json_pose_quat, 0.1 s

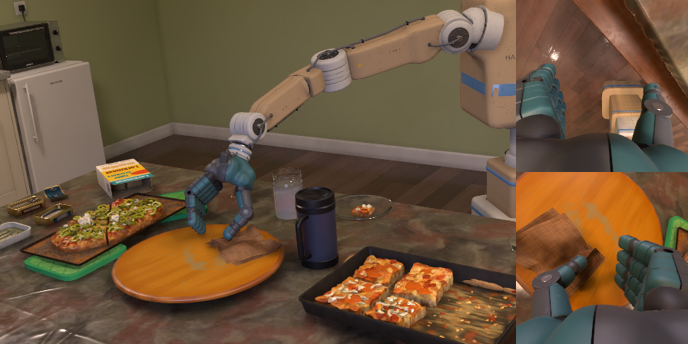R 338 -977 77, 45 -45 -77, -44 -86 25, 57, tips 0 -43 180, 43 40 183, 14 40 183, -14 40 183, -43 40 183. L 652 241 94, -2 0 -100, 0 -100 0, 156, tips 0 97 180, 43 -93 183, 14 -93 183, -14 -93 183, -43 -93 183. Camera 1952 -1021 728, -95 10 -31, 13 99 -9
{"right": {"position": [0.338, -0.977, 0.077], "rotation": [0.191, 0.923, -0.180, 0.282], "gripper": 0.057, "thumb": [0.000, -0.043, 0.180], "index": [0.043, 0.040, 0.183], "middle": [0.014, 0.040, 0.183], "ring": [-0.014, 0.040, 0.183], "little": [-0.043, 0.040, 0.183]}, "left": {"position": [0.652, 0.241, 0.094], "rotation": [0.001, -1.000, 0.000, 0.010], "gripper": 0.156, "thumb": [0.000, 0.097, 0.180], "index": [0.043, -0.093, 0.183], "middle": [0.014, -0.093, 0.183], "ring": [-0.014, -0.093, 0.183], "little": [-0.043, -0.093, 0.183]}}

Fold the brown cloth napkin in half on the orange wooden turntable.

{"right": {"position": [0.339, -0.977, 0.100], "rotation": [0.185, 0.920, -0.196, 0.284], "gripper": 0.055, "thumb": [0.000, -0.042, 0.180], "index": [0.043, 0.039, 0.183], "middle": [0.014, 0.039, 0.183], "ring": [-0.014, 0.039, 0.183], "little": [-0.043, 0.039, 0.183]}}
